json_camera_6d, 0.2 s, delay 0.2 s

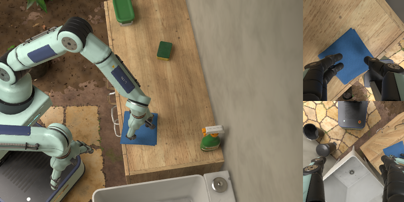R -295 242 1432, -1 44 90, 59 -72 36, 152, tips 0 -92 177, 15 90 178, -15 90 178. L -55 127 1762, -1 45 89, -59 72 -37, 60, tips 0 42 177, 15 -41 178, -15 -41 178. Camera 2509, 1 -44 -90
{"right": {"position": [-0.295, 0.242, 1.432], "rotation": [-0.805, -0.535, 0.255, 0.593, -0.719, 0.362], "gripper": 0.152, "thumb": [0.000, -0.092, 0.177], "index": [0.015, 0.090, 0.178], "middle": [-0.015, 0.090, 0.178]}, "left": {"position": [-0.055, 0.127, 1.762], "rotation": [0.806, 0.535, -0.255, -0.592, 0.717, -0.367], "gripper": 0.060, "thumb": [0.000, 0.042, 0.177], "index": [0.015, -0.041, 0.178], "middle": [-0.015, -0.041, 0.178]}}

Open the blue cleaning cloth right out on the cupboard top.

{"right": {"position": [-0.294, 0.242, 1.432], "rotation": [-0.805, -0.536, 0.255, 0.593, -0.719, 0.362], "gripper": 0.152, "thumb": [0.000, -0.092, 0.177], "index": [0.015, 0.090, 0.178], "middle": [-0.015, 0.090, 0.178]}, "left": {"position": [-0.075, 0.152, 1.749], "rotation": [0.805, 0.535, -0.255, -0.593, 0.716, -0.368], "gripper": 0.033, "thumb": [0.000, 0.029, 0.174], "index": [0.015, -0.031, 0.176], "middle": [-0.015, -0.030, 0.176]}}
